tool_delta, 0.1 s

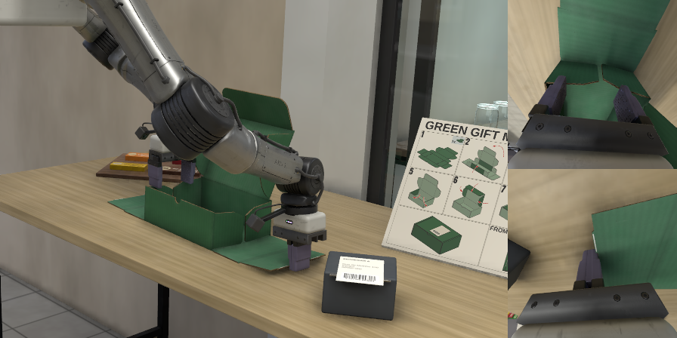R 111 517 1374, 6 100 -7, -67 9 74, 0. L -170 444 1687, -1 100 -1, 75 2 66, 78. Base. Camera 532, 1 24 97, 100 -4 0

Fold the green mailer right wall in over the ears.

R501507492500500500500 L502500509498500499500 B500500500
